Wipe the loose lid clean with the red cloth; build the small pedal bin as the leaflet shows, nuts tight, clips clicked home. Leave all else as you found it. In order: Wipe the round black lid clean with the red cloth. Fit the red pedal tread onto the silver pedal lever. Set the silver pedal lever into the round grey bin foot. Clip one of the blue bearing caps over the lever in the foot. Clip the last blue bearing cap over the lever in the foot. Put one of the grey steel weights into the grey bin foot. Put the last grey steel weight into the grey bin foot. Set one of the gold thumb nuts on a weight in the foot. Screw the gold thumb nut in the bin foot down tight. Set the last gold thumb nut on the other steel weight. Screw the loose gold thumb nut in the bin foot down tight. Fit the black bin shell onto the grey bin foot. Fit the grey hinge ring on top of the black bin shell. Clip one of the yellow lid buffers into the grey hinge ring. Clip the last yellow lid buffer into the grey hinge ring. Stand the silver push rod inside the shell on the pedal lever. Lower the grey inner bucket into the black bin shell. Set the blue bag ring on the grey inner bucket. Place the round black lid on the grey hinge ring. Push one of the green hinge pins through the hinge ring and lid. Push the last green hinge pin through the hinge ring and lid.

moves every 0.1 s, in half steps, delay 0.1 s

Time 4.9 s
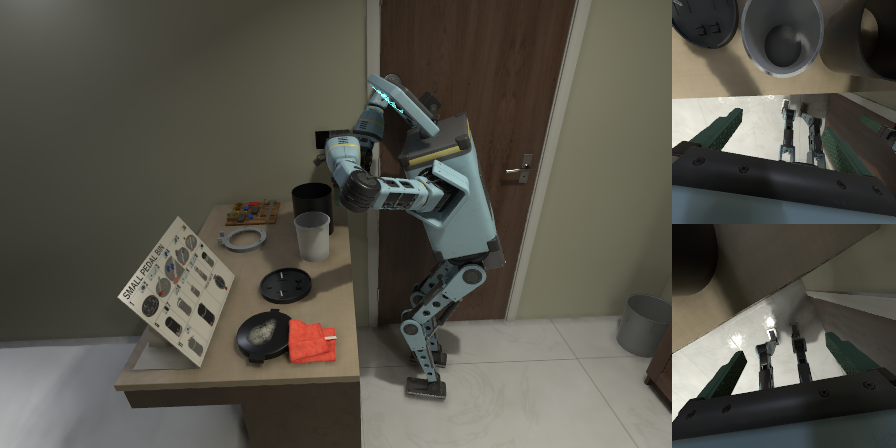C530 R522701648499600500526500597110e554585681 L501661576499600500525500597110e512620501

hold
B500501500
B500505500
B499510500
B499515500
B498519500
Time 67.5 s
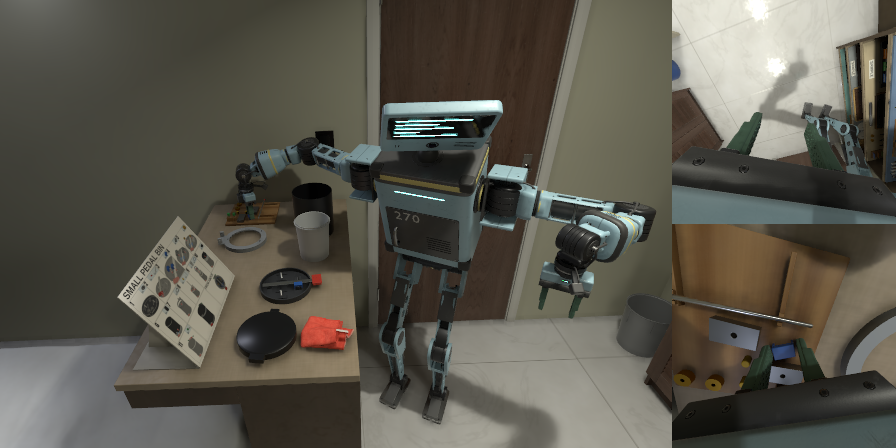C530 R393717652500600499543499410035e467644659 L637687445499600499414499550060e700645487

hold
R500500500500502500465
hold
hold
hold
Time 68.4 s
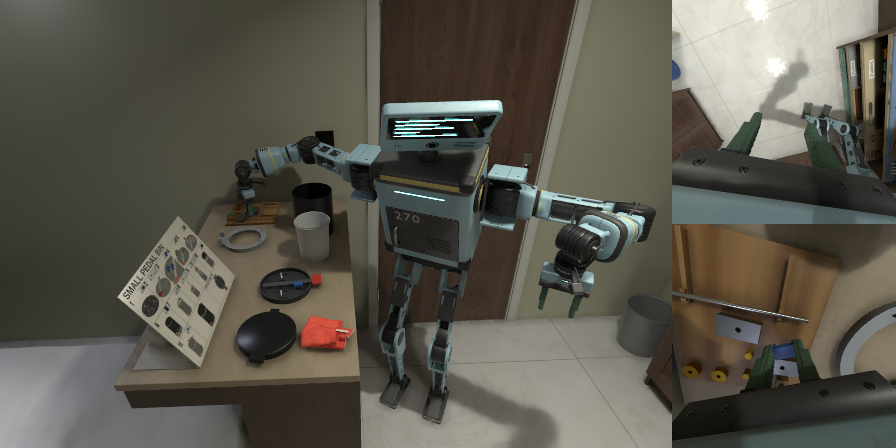C530 R393711651500600499544499410028e468642659 L637687445499600499414499550060e700645487

R547448420500476500500e526484519
R557460400500472497500e524484515
R561470388500470497500e514490508
R562478384498468499500e502496501
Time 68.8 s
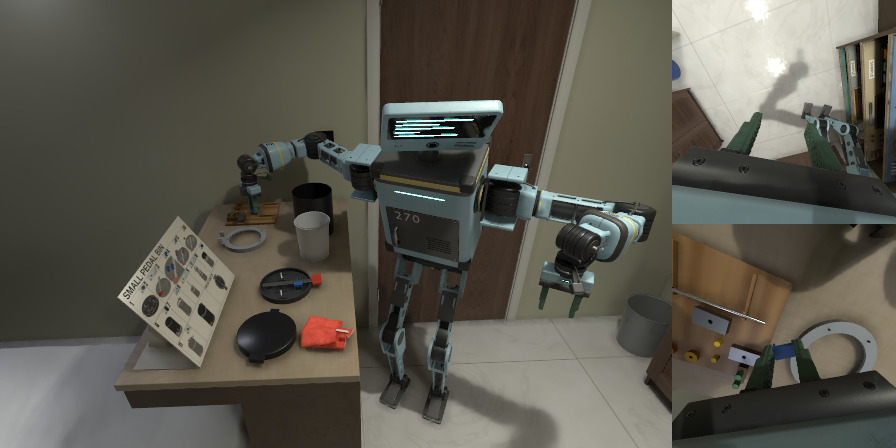C530 R403701633500600499559500420028e474639663 L637687445499600499414499550060e700645487

R563484382498468499500e494498495
R563488382498466499500e481498486
R563492379498466499500e471504478
R561490378498466499500e460506470
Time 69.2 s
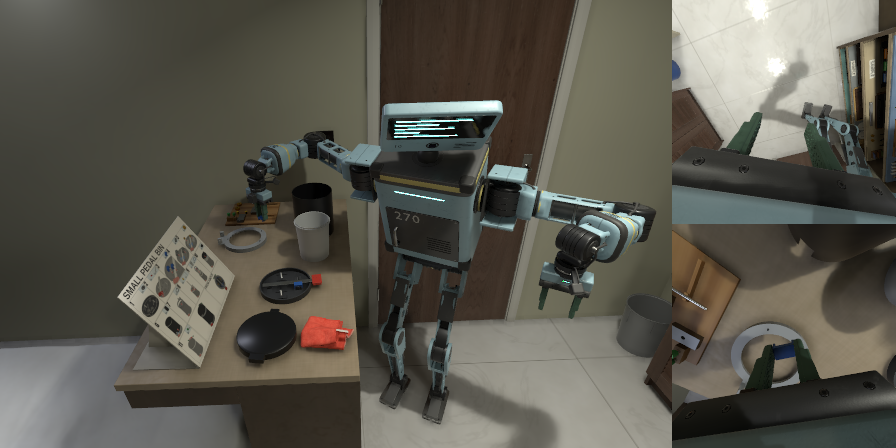C530 R417697608500600500578500437028e473638662 L637687445499600499414499550060e700646487

R560494380500464500500e450510460
R560496383500464500500e444514451
R560498383498466499500
R559500382498466499500
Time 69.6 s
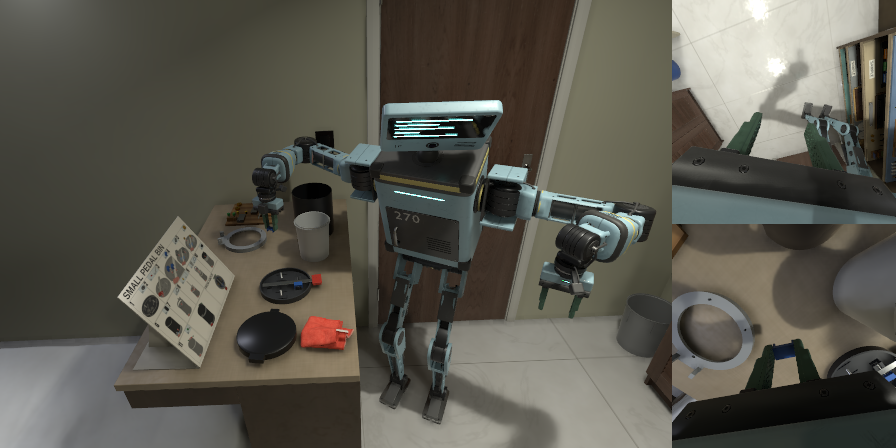C530 R432696579500600500593500462028e459641651 L637687445499600499414499550060e700646487

R559502382500466500500
R560506383500466500500
R563512382498468499500
R562518384500468500500
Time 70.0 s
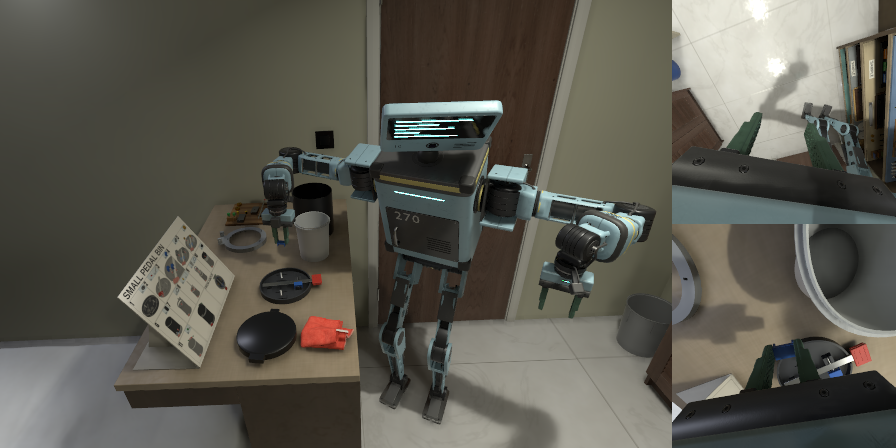C530 R443697556500600500599500484028e448644636 L637687445499600499414499550060e700646487

R557530393500470500500e459528384
R552544407500474500500
R539554434498480499500
R521560468498488499500
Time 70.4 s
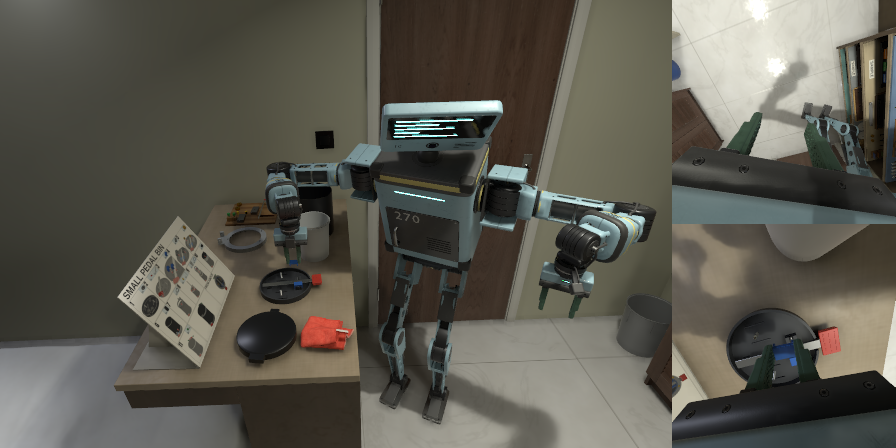C530 R456704534500600500600500506028e439651611 L637687445499600499414499550060e700645487

R503546492498494499500
R500522500
hold
hold
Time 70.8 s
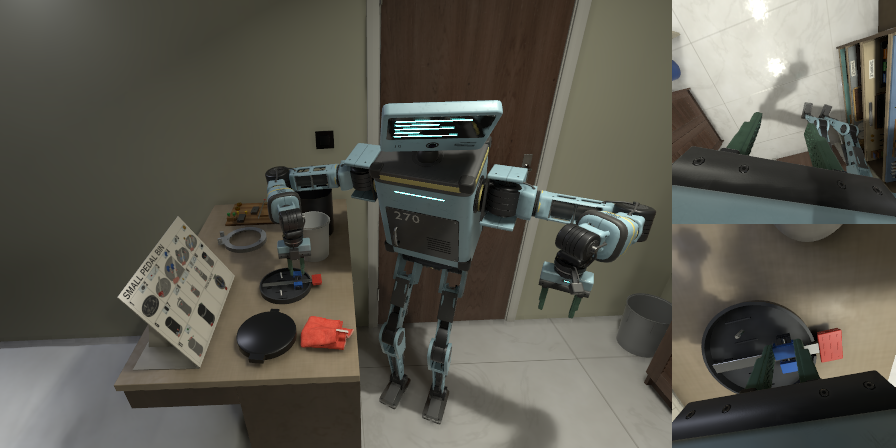C530 R457712531500600500600500510028e439655607 L637687445499600499414499550060e700645487

R500508503499500502500
R499516504
R500514503
R498506499
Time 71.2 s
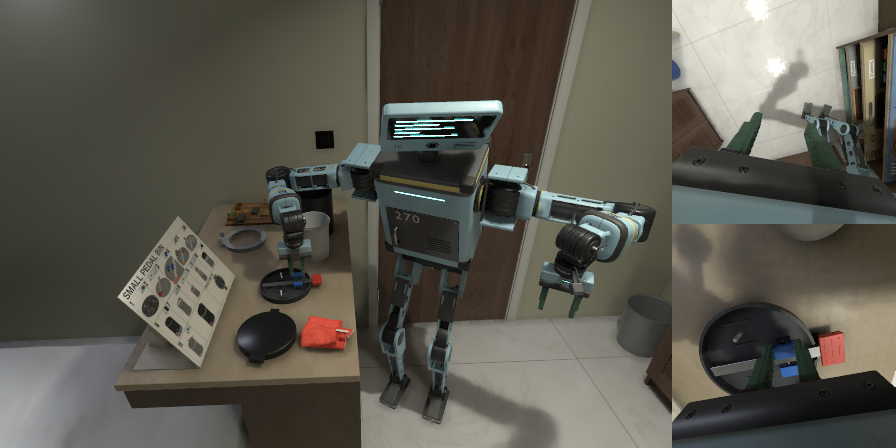C530 R457714532500600499600500510028e439655607 L637687445499600499414499550060e700645487

R498502499
R497502500
R502502501
R504502501
R503508500
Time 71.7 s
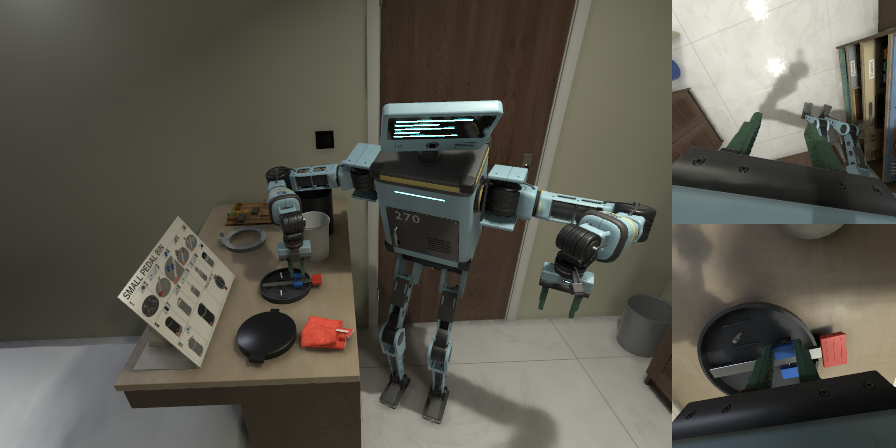C530 R457715532500600499600500510028e439655607 L637687445499600499414499550060e700645487

R500512500
hold
R499504502
hold
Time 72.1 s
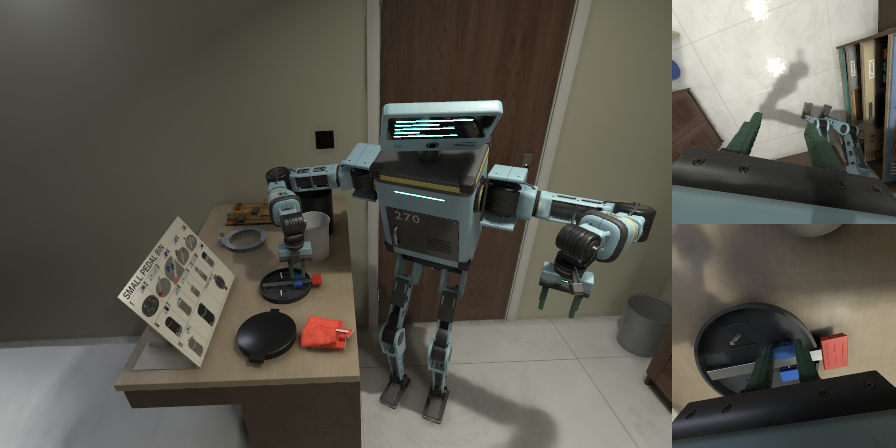C530 R457716532499600499600501510028e439656607 L637687445499600499414499550060e700645487

hold
R500508500
R500510500
R500516500
R499522502
R500528500
R500532500
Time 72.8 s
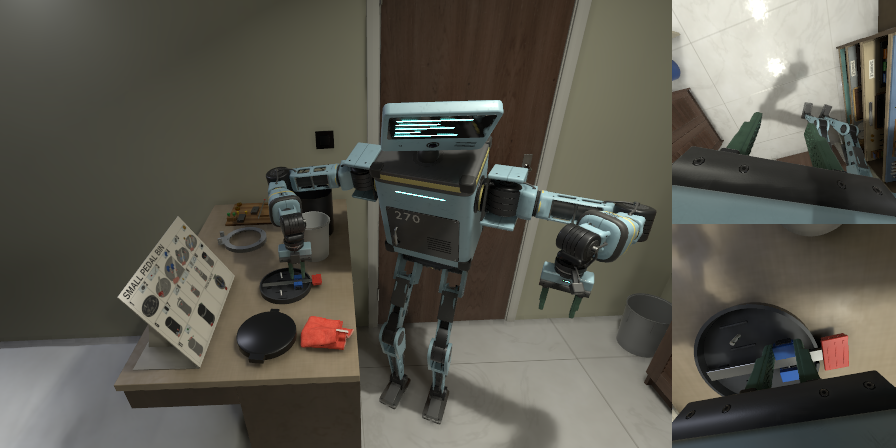C530 R457716532499600499600501510028e439656607 L637687445499600499414499550060e700645487

R499534502
R499532502
R499524502
R499514502
R500508500
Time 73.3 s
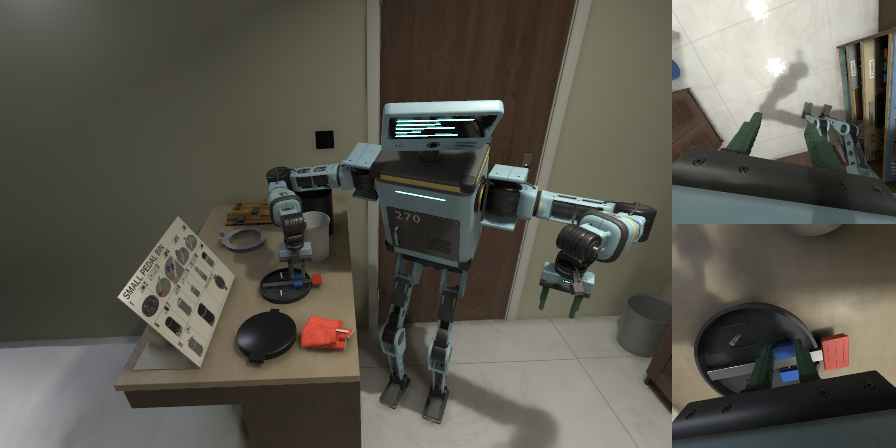C530 R457716532499600499600501510027e439656607 L637687445499600499414499550060e700646487

R500502500
R500500500
hold
hold
R500500500500500500510
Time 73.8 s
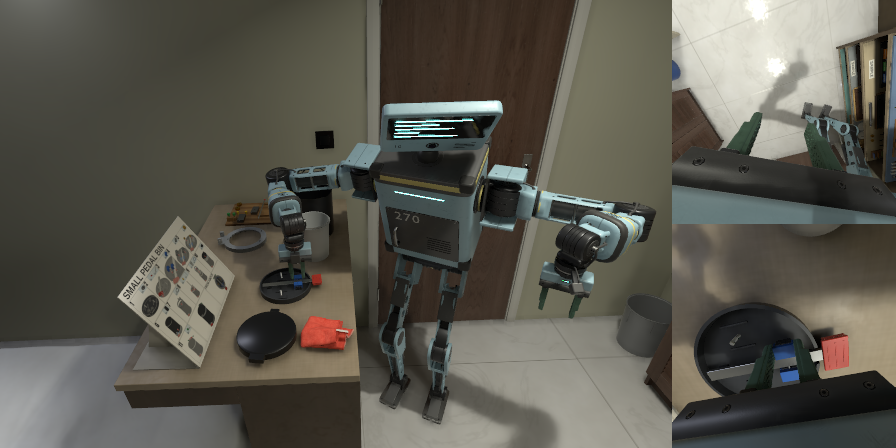C530 R457716532499600499600501510027e439656607 L637687445499600499414499550060e700646487

R500500500500500500507
hold
hold
R500496500
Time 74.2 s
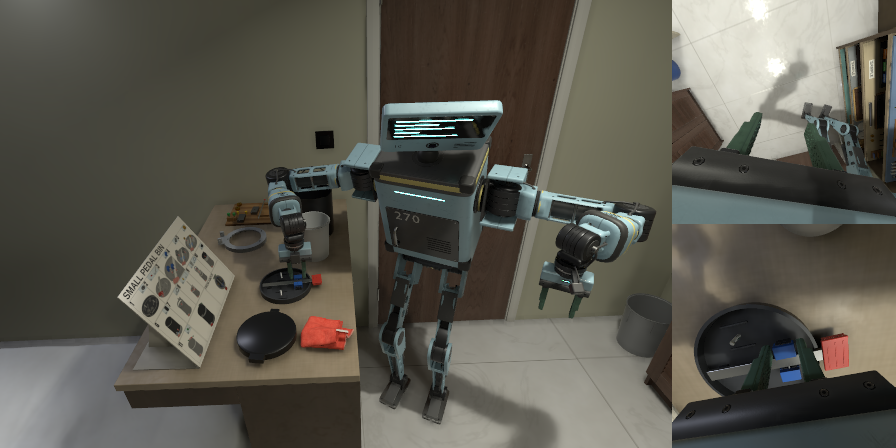C530 R457716532499600499600501510034e439656607 L637687445499600499414499550060e700645487

R500470500
R498442503500504500500
R489424522500512500500
R476420542500522500500
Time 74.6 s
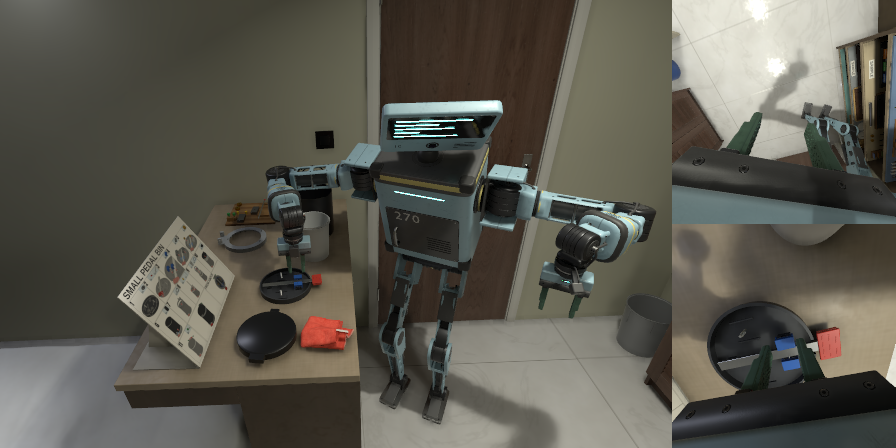C530 R456708533499600499600501507034e439654608 L637687445499600499414499550060e700645487

R460434570500530500500
R451454593501534498500
R445470606501538498500
R443482610500538500500
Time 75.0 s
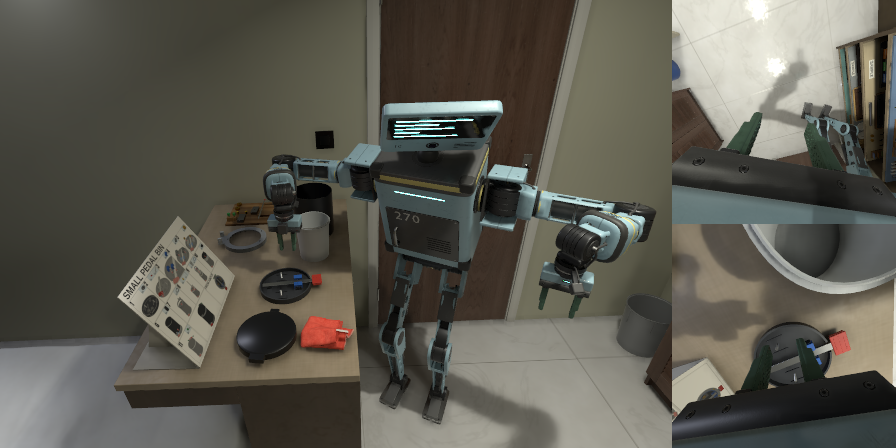C530 R447695549500600499599500484034e443648624 L637687445499600499414499550060e700645487

R443492610500538500500e559476602
R445496611503540500500e560482587
R447498610502540501500e565484581
R446500612500542500500e565486571
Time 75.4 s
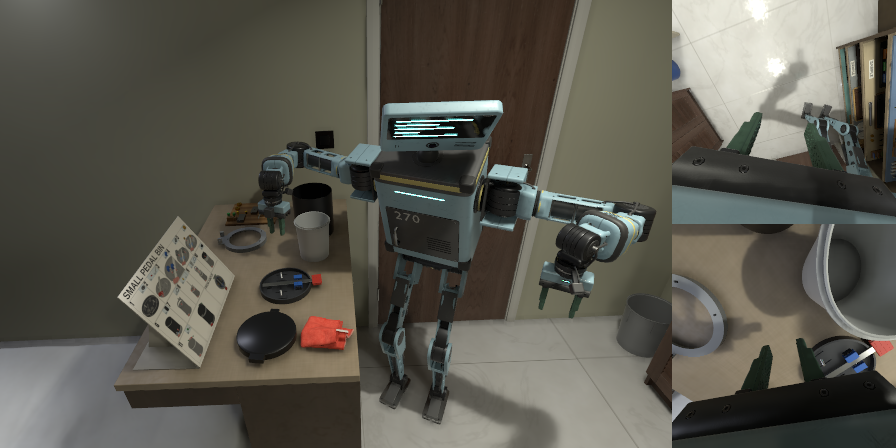C530 R435693573500600499590500456034e455642646 L637687445499600499414499550060e701645487

R448502613501542498500e563488562
R448502613500542500500e559490552
R451504613500542500500
R451504613500542500500
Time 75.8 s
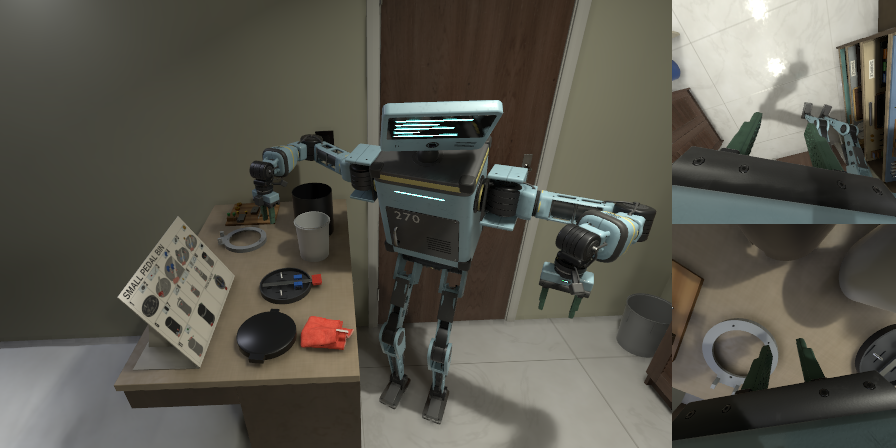C530 R424693598500600498571499430034e469639660 L637687445499600499414499550060e701645487

R451506613503540500500e536496525
R449504614502540501500e528502519
R449504614502540501500
R452506614502540501500
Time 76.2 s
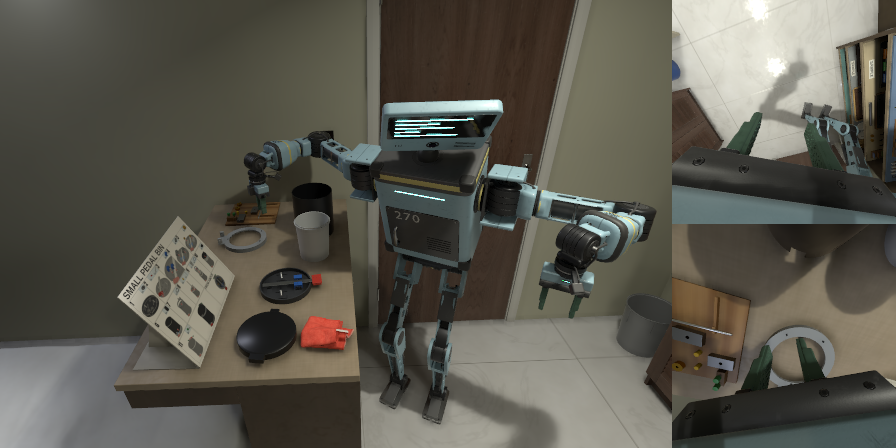C530 R413694623500600499546499411034e477638666 L637687445499600499414499550060e701645487

R452508614500538500500
R452510614500536500500e491508496
R452516611503536500500e483512490
R454522608502534501500e475514486
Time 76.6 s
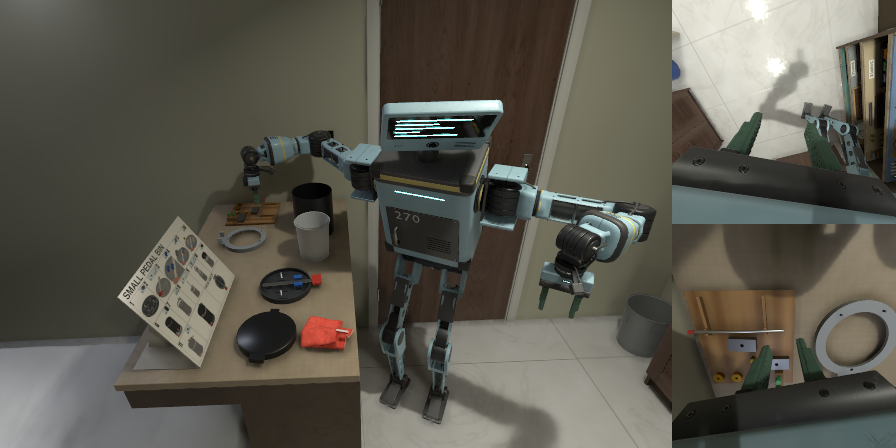C530 R403696649500600499519498402034e478638666 L637687445499600499414499550060e701645487

R459536594502530501500
R469550574502526501500
R480558540502516501500
R490556513502508501500
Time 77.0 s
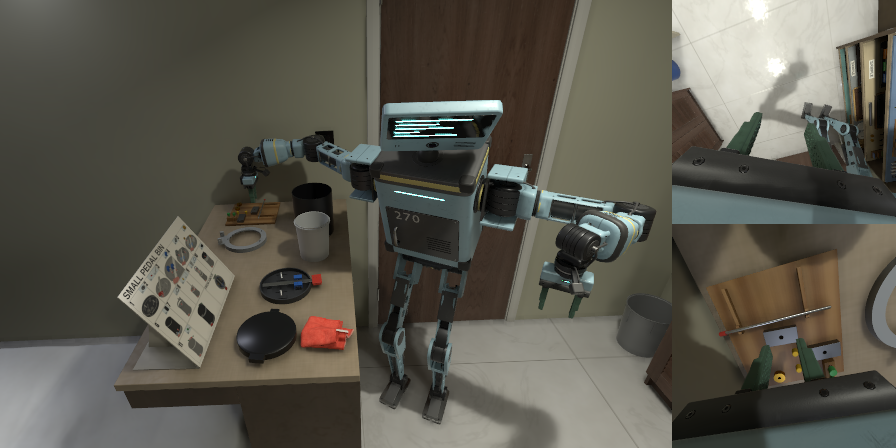C530 R395705668500600499497499400034e472642663 L637687445499600499414499550060e701645487

R498534499
R500512497
hold
hold
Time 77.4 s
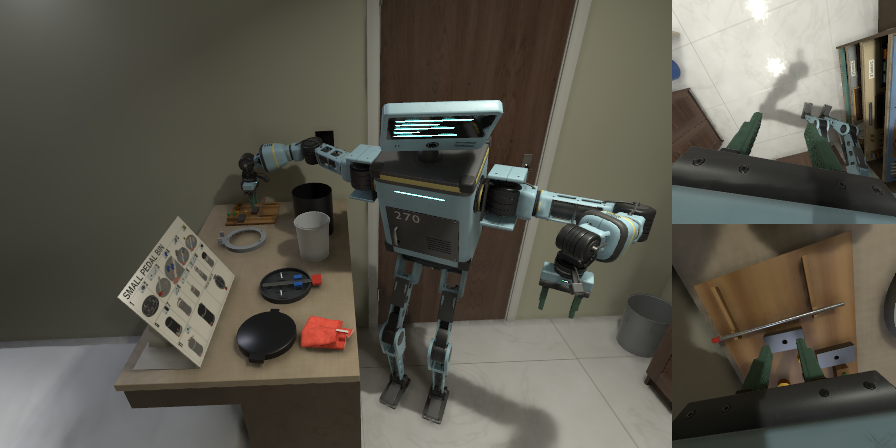C530 R395711668500600499495499400034e471644662 L637687445499600499414499550060e700645487

hold
hold
R500500500500500500532
hold
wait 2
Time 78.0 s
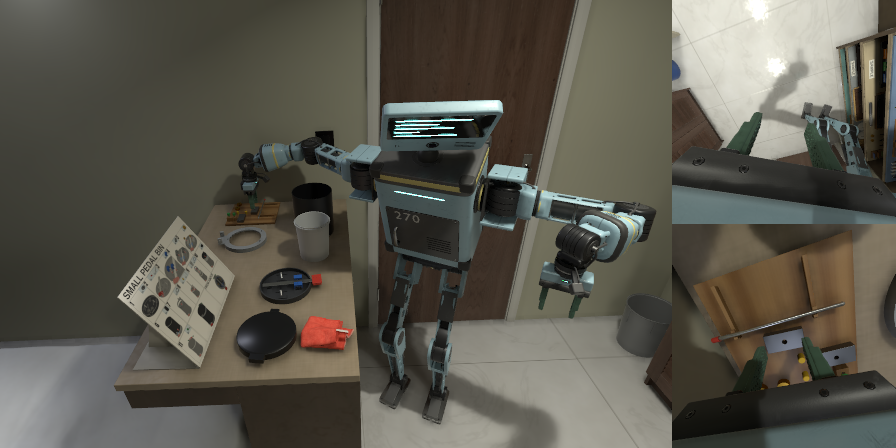C530 R395711668500600499495499400056e471644662 L637687445499600499414499550060e700645487

hold
hold
R501506498
R500520497500500497500
R500530497
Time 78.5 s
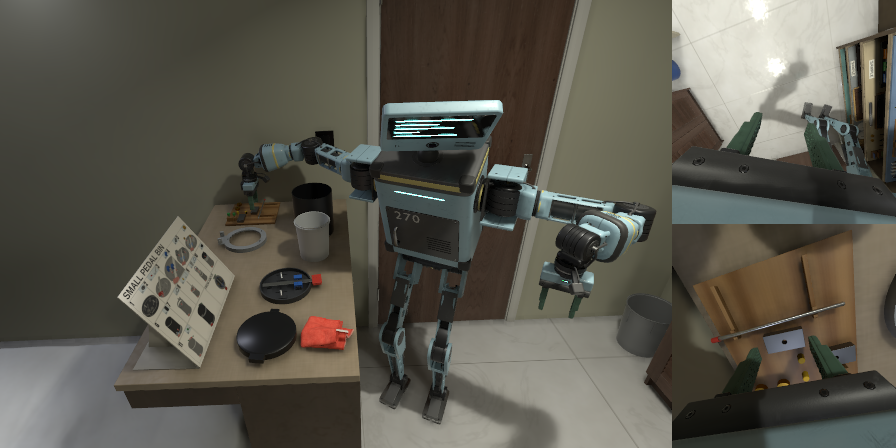C530 R395712668500600500495499400066e471644662 L637687445499600499414499550060e700645487

R498530499e495518496
R500522500
hold
hold
